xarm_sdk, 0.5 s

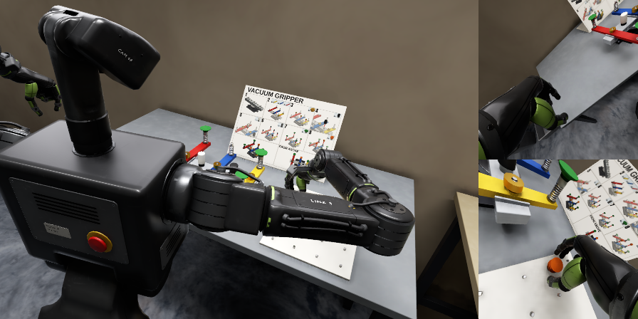R 469 -365 35, 1 0 -100, 83 55 1, 49, tips 15 15 124, 24 79 126, 6 78 126, -10 40 66, -22 39 60. L 331 420 266, 0 0 -100, -94 34 0, 20, tips 15 -22 124, 15 -71 125, 7 -44 74, -10 -40 66, -21 -39 60. Base. Camera -359 -344 660, 83 18 -53, 25 -97 6
right.set_servo_cartesian([468.5, -364.9, 35.4, 179.7, 0.1, 123.5])
right.set_gripper_position(434)
right.move_thumb(15.4, 14.6, 124.4)
right.move_index(23.8, 78.9, 125.5)
right.move_middle(6.4, 78.3, 125.6)
right.move_ring(-9.9, 40.1, 65.9)
right.move_little(-21.6, 38.8, 59.5)
left.set_servo_cartesian([331.2, 420.4, 265.7, 179.9, -0.1, -109.7])
left.set_gripper_position(181)
left.move_thumb(15.2, -22.2, 124.1)
left.move_index(15.3, -71.4, 125.3)
left.move_middle(6.6, -43.7, 73.9)
left.move_ring(-9.9, -40.1, 66.1)
left.move_little(-21.1, -39.5, 59.6)
base.move(0.0, 0.0, 0.0)

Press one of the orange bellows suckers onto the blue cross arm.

right.set_servo_cartesian([468.8, -364.8, 34.6, 179.6, 0.1, 123.5])
right.set_gripper_position(297)
right.move_thumb(15.5, 22.4, 124.4)
right.move_index(23.8, 68.9, 125.6)
right.move_middle(6.4, 70.0, 125.6)
right.move_ring(-9.9, 40.1, 66.8)
right.move_little(-21.4, 38.6, 59.1)
left.set_servo_cartesian([331.0, 420.5, 265.7, 180.0, -0.1, -109.7])
left.set_gripper_position(179)
left.move_thumb(14.5, -22.3, 124.1)
left.move_index(15.1, -71.8, 125.1)
left.move_middle(6.6, -43.5, 73.9)
left.move_ring(-9.9, -40.0, 66.2)
left.move_little(-20.8, -39.5, 59.7)
base.move(-0.1, 0.0, 0.0)
